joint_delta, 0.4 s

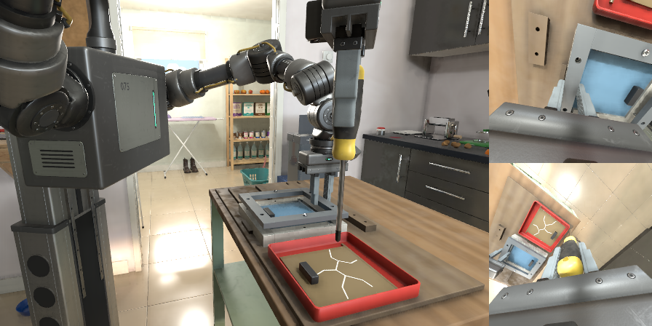R joints 142 28 -137 85 -78 45 -32, 545 -345 1196, 0 0 -100, -26 -96 0, 32. L joints 107 -5 -118 71 -67 26 100, 581 18 965, 0 0 -100, -92 -40 0, 24. Torso joints 730. Base. Camera 474 -670 1216, -12 97 -23, 99 12 0

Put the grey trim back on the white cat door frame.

R500500500500500500500468 L492497482501522498508476 B500500500
